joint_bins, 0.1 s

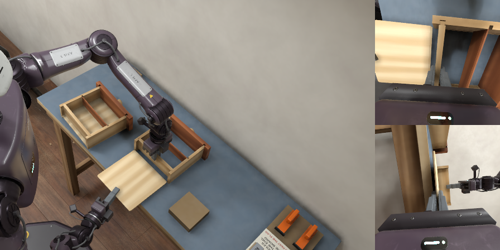R joints 17 31 -94 85 44 18 126, 372 61 13, 63 77 0, 0 -1 100, 5. L joints 94 28 -119 81 -63 7 89, 535 174 68, 0 0 -100, 82 58 0, 11. Torso joints 819. Base. Camera 338 -660 1367, 21 59 -78, 98 -17 13

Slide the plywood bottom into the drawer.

128 127 128 127 128 128 128 0 128 128 128 128 128 128 128 0 128 128 128 128
